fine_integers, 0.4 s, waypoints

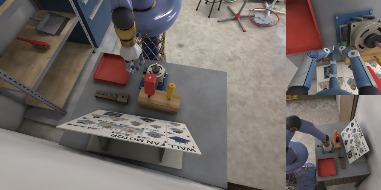R 441 56 114, 9 8 -99, 61 78 12, 6, tips 0 -10 147, 10 6 147, -10 5 146. Base. Camera 830 219 688, -41 -14 -90, -23 97 -5
44099,5567,11375,10038,29083,1571,552,0,-984,14651,970,568,14676,-982,538,14615,0,0,0

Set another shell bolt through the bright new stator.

39056,11143,12375,11564,28505,2162,0,0,-771,14514,523,300,14449,-679,382,14455,-31,-25,-1
